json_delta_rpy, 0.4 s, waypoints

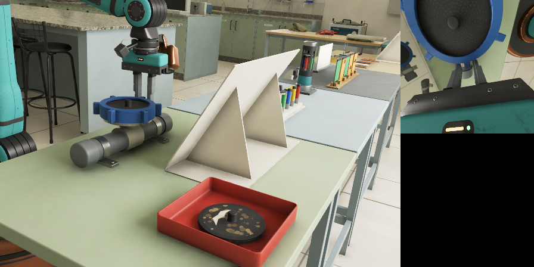R 582 34 117, 0 2 -100, -99 -12 0, 25. Camera 1183 -813 386, -43 84 -33, 88 47 7

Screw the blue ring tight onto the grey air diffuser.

{"arm": {"position": {"x": 2.7, "y": -0.8, "z": -4.0}, "rotation": {"roll": 0.0, "pitch": 0.1, "yaw": -2.3}, "grip": 0.00}}
